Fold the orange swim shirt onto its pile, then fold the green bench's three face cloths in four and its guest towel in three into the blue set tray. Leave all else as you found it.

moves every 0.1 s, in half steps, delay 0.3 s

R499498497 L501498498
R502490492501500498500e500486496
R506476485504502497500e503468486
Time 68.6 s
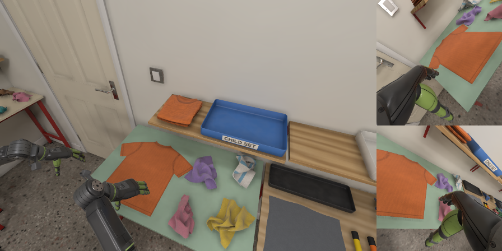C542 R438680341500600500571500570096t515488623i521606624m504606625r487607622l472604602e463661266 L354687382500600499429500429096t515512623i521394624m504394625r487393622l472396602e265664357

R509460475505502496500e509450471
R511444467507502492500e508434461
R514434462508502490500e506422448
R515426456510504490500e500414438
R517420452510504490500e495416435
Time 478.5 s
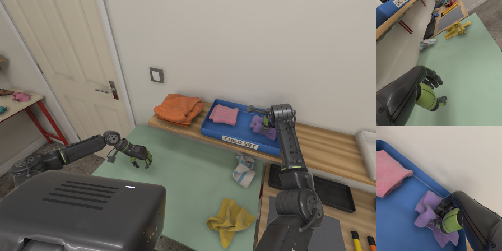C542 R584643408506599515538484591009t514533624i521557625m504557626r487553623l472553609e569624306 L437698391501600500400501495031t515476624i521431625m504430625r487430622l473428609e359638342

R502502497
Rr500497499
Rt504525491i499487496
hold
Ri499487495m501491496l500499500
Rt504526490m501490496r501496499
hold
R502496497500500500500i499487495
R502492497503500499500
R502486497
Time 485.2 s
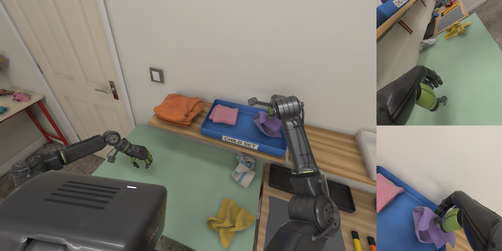C542 R583618404515592535535462586006t514535624i520556626m504555627r487549622l473549609e576620299 L437698391501600500400501495031t515476624i521431625m504430625r487430622l473428609e358639342

R475426447515500494500
R466454430505498498500
R455472417500496500500
R451480411497496501500
R450488413495494502500e519494470
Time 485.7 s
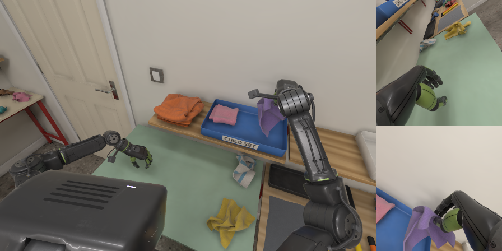C542 R575596389519585549531448579006t514535624i520556626m504555627r487549622l473549609e581616292 L437698391501600500400501495031t515476624i521431625m504430625r487430622l473428609e359638342

R449498419495492502500e518494469
R444516428495486502500
R440542439492478502500
R437556449492474502500
R437562453494472503500
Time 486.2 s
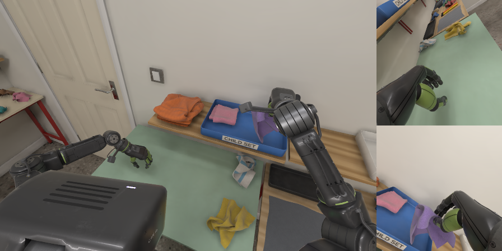C542 R560597369515587548524450583006t515535624i520556626m504555627r487549622l473549609e586616283 L437698391501600500400501495031t515476624i521431625m504430625r487430622l473428609e359639342

R436564455494470503500
R438562456492470502500
R438564463491470500500
R441564483491468500500
R444568501489464499500e499530497
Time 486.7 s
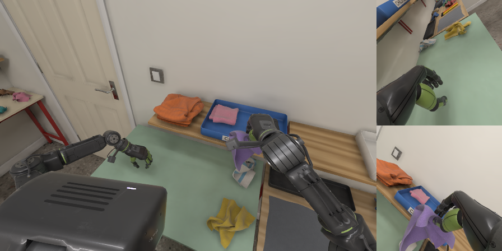C542 R544612358503589545505455589005t516535625i520557626m504555627r487549622l473549609e590625276 L437698391501600500400501495031t515476624i521431625m504430625r487430622l473428609e359639342

R446568507490464497500e495530504
R446568507492464498500
R444568506490464497500
R447566505490464497500
R447566505492464498500
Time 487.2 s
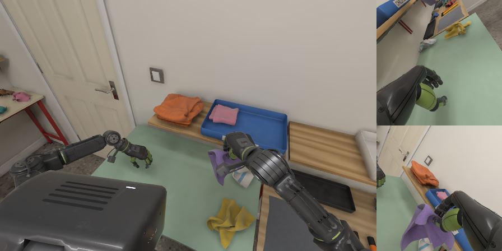C542 R528631357492593536475463589005t517535625i520557626m504554626r487548622l473549609e589634276 L437698391501600500400501495031t515476624i521431625m504430625r487430622l473428609e359639342

R446568507492466498500
R446566507490466497500
R443564507491466495500
R439558512490466492500
R434550516490466490500i500485494
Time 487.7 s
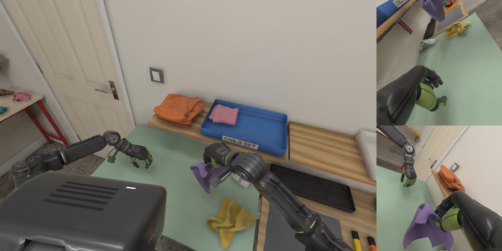C542 R511652360484596522443473578004t519536625i520557626m504554626r487548622l473549609e584642283 L437698391501600500400501495031t515476624i521431625m504430625r487430622l473428609e359638342

R432546519491468488500
R430544518492468486500
R430544518492468486500
R433544518492470486500
R438540516492472486500
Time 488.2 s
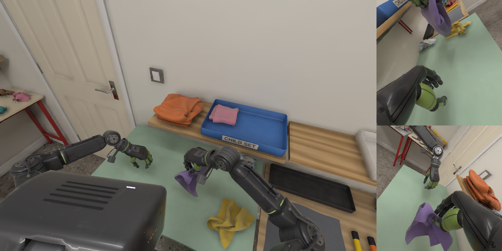C542 R493666365490599508420487558003t519536624i520556626m504553626r487548622l473549609e572646298 L437698391501600500400501495031t515476624i521431625m504430625r487430622l473428609e359638342

R448532512492476489500
R461524508495482493500
R475516504497488496500
R490506501499494497500
hold
